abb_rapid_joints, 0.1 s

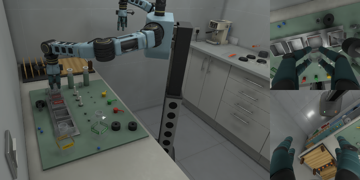R joints 155 85 -130 127 -71 107 133, 339 -332 380, 0 0 -100, 0 100 0, 112, tips 19 -66 131, 19 66 131, -19 66 131, -19 -66 131. L joints 80 47 -85 64 -95 84 -49, 575 357 178, 0 0 -100, 41 -91 0, 16, tips 18 17 130, 19 -16 130, -19 -16 130, -19 16 131. Torso joints 831. Base. Camera 28 1307 736, 9 -87 -48, -99 -14 6
T_ROB_R: MoveAbsJ [155.1,84.9,-129.9,126.6,-70.7,106.9,132.6], vmax, fine, tool0;
T_ROB_R: g_MoveTo 111.7;
T_ROB_R: Set_thumb [18.6,-65.8,131.2];
T_ROB_R: Set_index [18.6,65.7,131.2];
T_ROB_R: Set_middle [-18.6,65.7,131.2];
T_ROB_R: Set_ring [-18.6,-65.7,131.2];
T_ROB_L: MoveAbsJ [79.5,47.0,-85.5,63.6,-94.9,83.7,-49.3], vmax, fine, tool0;
T_ROB_L: g_MoveTo 16.5;
T_ROB_L: Set_thumb [18.5,16.6,130.3];
T_ROB_L: Set_index [18.6,-16.0,130.4];
T_ROB_L: Set_middle [-18.6,-16.0,130.3];
T_ROB_L: Set_ring [-18.6,16.4,130.7];
Set_torso [830.9];
Set_base [0.0,0.0,0.0];

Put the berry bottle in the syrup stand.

T_ROB_L: MoveAbsJ [78.8,46.8,-85.6,63.3,-95.0,82.8,-49.5], vmax, fine, tool0;
T_ROB_L: g_MoveTo 1.1;
T_ROB_L: Set_thumb [18.1,13.0,129.2];
T_ROB_L: Set_index [18.6,-9.9,128.4];
T_ROB_L: Set_middle [-18.6,-9.5,128.2];
T_ROB_L: Set_ring [-18.6,9.0,128.5];
Set_base [-0.2,0.0,0.0];
